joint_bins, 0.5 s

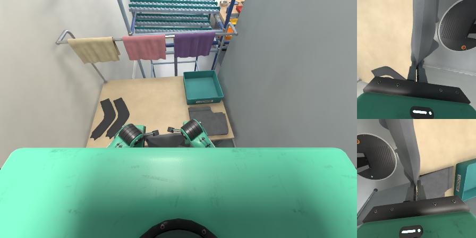R joints -5 6 -40 125 -8 -105 -57, 363 -49 240, 26 2 -97, 96 8 26, 6. L joints -10 29 -31 135 9 -99 131, 342 198 239, 26 2 -97, -97 2 -26, 4. Torso joints 929. Base. Head 0 62. Camera 117 1 901, 47 0 -88, 0 -100 0

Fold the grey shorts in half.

128 128 128 128 128 128 128 10 128 128 128 128 128 128 128 14 128 128 128 128 128 128
